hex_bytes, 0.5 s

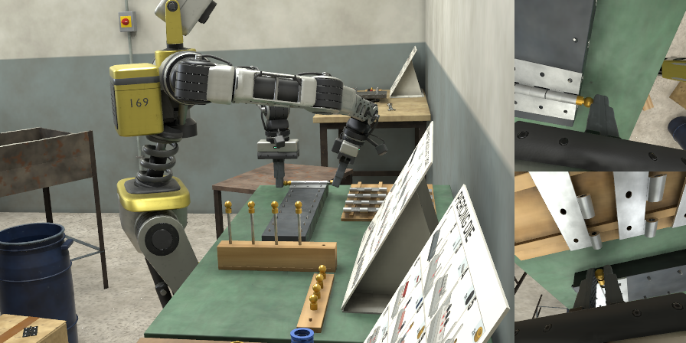R 197 467 1915, -37 93 7, -20 0 -98, 13. L 40 470 1945, 0 100 0, -98 0 19, 0. Base. Camera 511, -1 22 98, 100 5 0

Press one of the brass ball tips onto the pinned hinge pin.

7CE800814800800800FFE800800800800800800FFF800800800
